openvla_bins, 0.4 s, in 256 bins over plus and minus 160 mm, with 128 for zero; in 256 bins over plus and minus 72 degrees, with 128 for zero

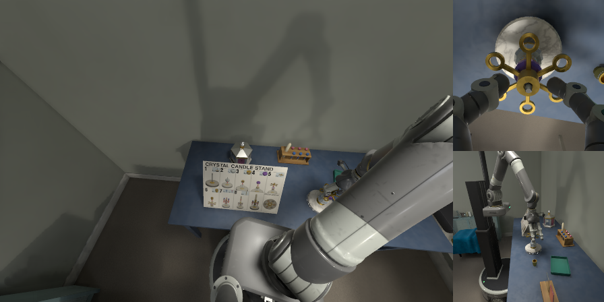R 546 209 766, 0 60 80, 100 -6 5, 45, tips 0 -35 175, 30 121 160, 0 33 178, -30 117 164. Base. Camera 905, 0 -60 -80

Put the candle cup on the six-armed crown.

148 111 100 128 128 128 75 128 128 128 128 128 128 128 128 128 128 132 124 128 128 128
